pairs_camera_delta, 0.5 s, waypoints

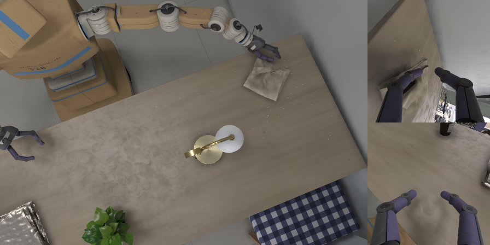R -592 110 1098, 62 47 63, -51 85 -14, 50, tips 0 -33 146, 0 33 146. L 395 -282 1194, 84 41 35, 39 -2 -92, 24, tips 0 21 146, 0 -20 147. Camera 1937, 0 -17 -99

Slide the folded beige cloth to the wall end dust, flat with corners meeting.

R: position x=+0 y=+0 z=+0 grip=+1 thumb thumb_x=+0 thumb_y=+0 thumb_z=+0 index index_x=+0 index_y=+0 index_z=+0 | L: position x=-11 y=-20 z=-25 rotation rx=+21.4 ry=+8.2 rz=+3.2 grip=+1 thumb thumb_x=+0 thumb_y=+1 thumb_z=+0 index index_x=+0 index_y=+0 index_z=+0
